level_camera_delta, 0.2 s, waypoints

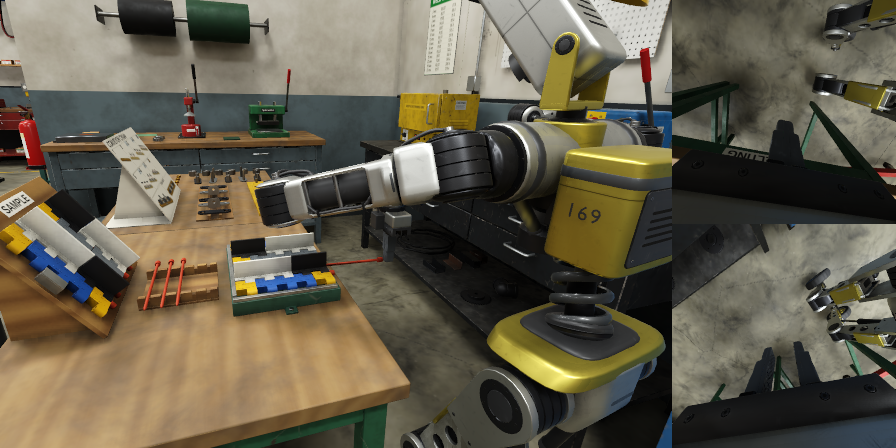R 465 259 941, 0 100 0, 2 0 -100, 28. L 134 373 813, 0 100 0, 31 0 -95, 0. Base. Camera 412, 1 34 94, 100 -2 0

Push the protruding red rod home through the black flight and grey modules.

R500500500 L494501498500500500500 B500500500
